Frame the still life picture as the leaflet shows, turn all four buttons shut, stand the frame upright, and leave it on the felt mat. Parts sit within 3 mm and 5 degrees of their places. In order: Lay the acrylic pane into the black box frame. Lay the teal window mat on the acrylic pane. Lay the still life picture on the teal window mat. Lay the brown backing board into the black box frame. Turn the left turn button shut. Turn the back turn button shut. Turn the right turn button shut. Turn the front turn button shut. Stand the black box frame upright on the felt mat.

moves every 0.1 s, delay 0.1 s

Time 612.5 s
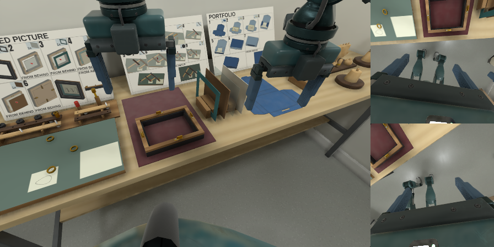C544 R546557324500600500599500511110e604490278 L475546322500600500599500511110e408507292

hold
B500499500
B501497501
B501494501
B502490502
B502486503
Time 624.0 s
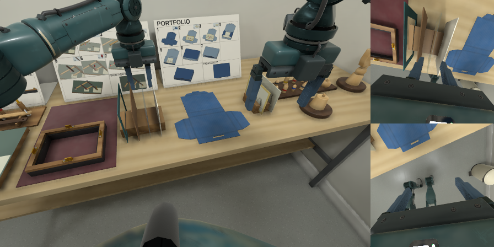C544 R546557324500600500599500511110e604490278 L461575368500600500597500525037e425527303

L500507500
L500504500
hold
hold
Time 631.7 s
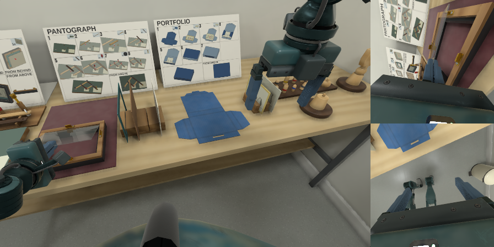C544 R546557324500600500599500511110e604490277 L399599329475541588510591460001e363538240

L499504501e500503499
L499502501e500504498
hold
L500500500500500500500
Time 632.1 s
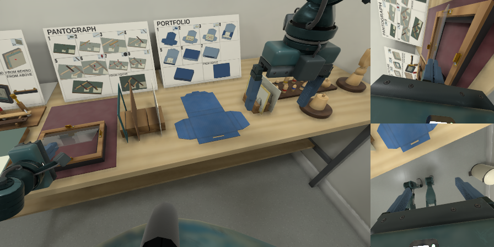C544 R546557324500600500599500511110e604490278 L399601329475541588510591460001e363540239

hold
L500500500500500500527
hold
hold
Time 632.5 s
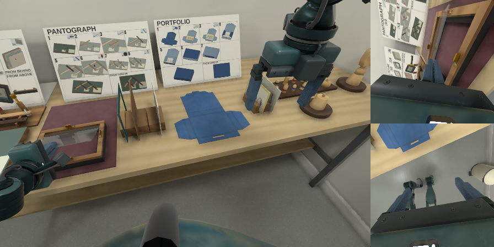C544 R546557324500600500599500511110e604490278 L399601329476541588511591460006e363540239

hold
hold
hold
L500500500499500500500
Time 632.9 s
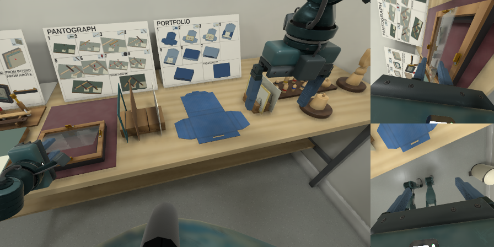C544 R546557324500600500599500511110e604490277 L399601329476541588510591460028e363540239

L499502500495500498500
L499504501490500497500
L499506501486500496500
L500507500483500496500
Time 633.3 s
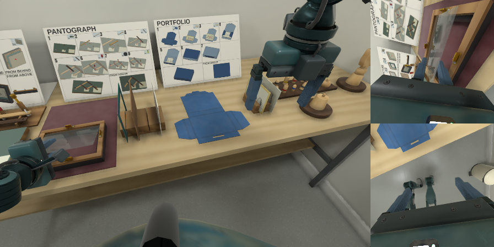C544 R546557324500600500599500511110e604490278 L399602329477551583513586451028e363539239

L500507499483500496500
L501507499484500495500
L501506497486500496500
L502503495488500497500
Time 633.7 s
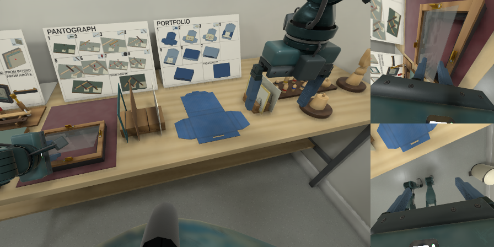C544 R546557324500600500599500511110e604490278 L399605329481571568519571432028e363537240

L502501492490500497500
L502498490491500497500
L502494489491500498500
L503491489492500498500
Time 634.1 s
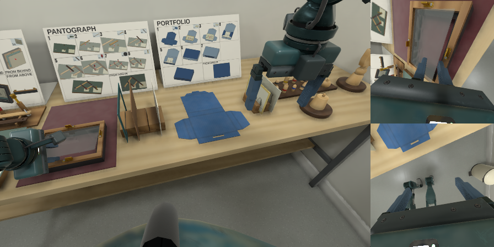C544 R546557324500600500599500511110e604490278 L399605325484581557521559422028e363535240

L502494493495500498500
L501498498498500499500
L500500500
hold
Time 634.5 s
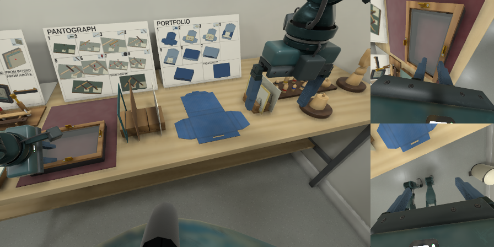C544 R546557324500600500599500511110e604490278 L400603323486584552522554419028e363534239

L500499500500499500500
L504496504499495499500
L509492509498491497500
L512489513497487495500
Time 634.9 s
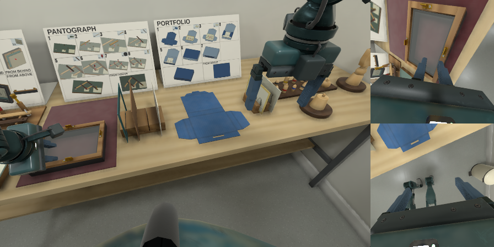C544 R546557324500600500599500511110e604490278 L402602324484585550527553419028e364534241

L514487515496484494500
L516485516496483494500e512487535
L516485516496483494500e514486534
L516486515496482494500
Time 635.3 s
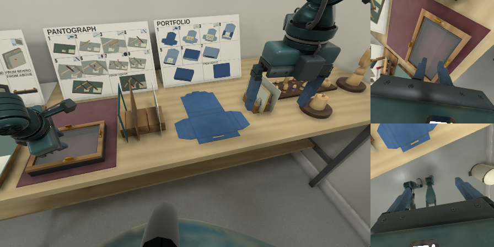C544 R546557324500600500599500511110e604490278 L407597330481589542549545426028e367530253

L516485515497482493500
L517485516497483493500
L517485516496483494500
L516486515496483494500
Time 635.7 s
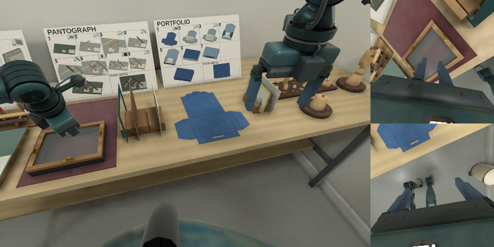C544 R546557324500600500599500511110e604490278 L414590337480593532571536439028e373526266

L516487515496483494500
L517489515497483494500
L517490516497482493500
L517492516496482493500e520494520
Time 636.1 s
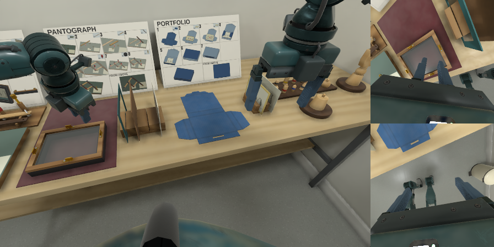C544 R546557324500600500599500511110e604490278 L421585344481596521587527458028e381523276

L517493515496483494500
L518492515496483494500
L517493515497483494500
L518493516497483493500
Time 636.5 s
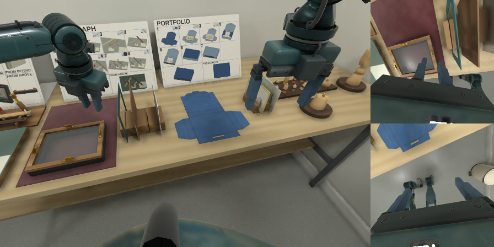C544 R546557324500600500599500511110e604490278 L428581350486598511597516482028e389521285

L518494515496483493500
L518493515496483494500
L517493515497483494500
L516495515497484494500
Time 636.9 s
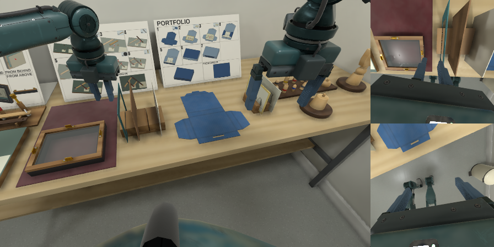C544 R546557324500600500599500511110e604490277 L436578357492600503600507506028e399522292

L514499513497486495500
L510503509498490497500
L506505505499494498500
L502504502
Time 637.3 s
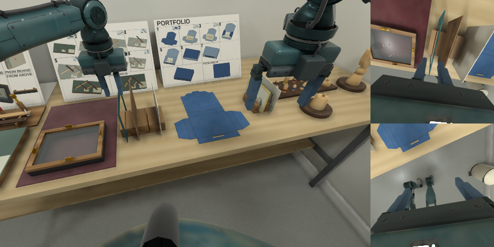C544 R546557324500600500599500511110e604490277 L441578362498600499597502524028e407523296

hold
L500500500
hold
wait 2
L500509500
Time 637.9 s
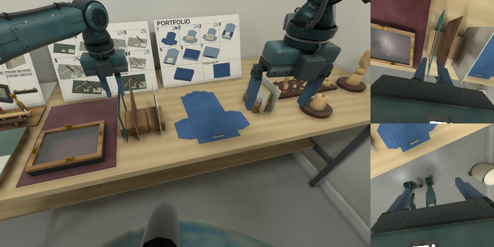C544 R546557324500600500599500511110e604490278 L442579362499600499597501525028e407524297

L500517500e499504500
L500521500
L500517500
L500511499
